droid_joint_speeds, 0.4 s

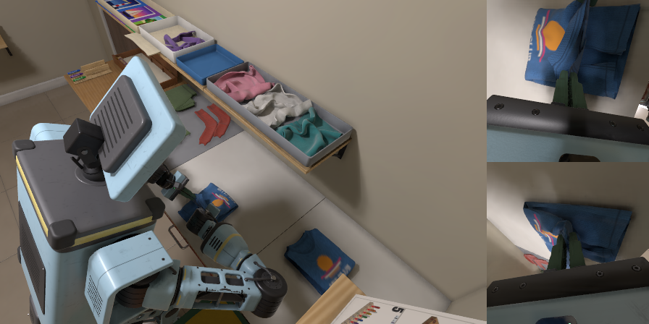R joints 91 41 -99 135 26 -68 3, 389 -61 828, 45 39 -80, -85 -8 -52, 7. L joints 81 44 -91 138 22 -68 8, 380 68 828, 48 -42 -77, -87 -9 -49, 3. Torso joints 416. Base. Camera 89 -568 1831, 44 49 -75, 76 -64 3

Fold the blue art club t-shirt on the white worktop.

[-0.17, 0.03, -0.07, 0.01, -0.38, 0.03, 0.06, 0.93, -0.15, -0.01, -0.07, -0.02, -0.34, 0.00, 0.05, 1.00, 0.000, 0.000, 0.000, 0.000]
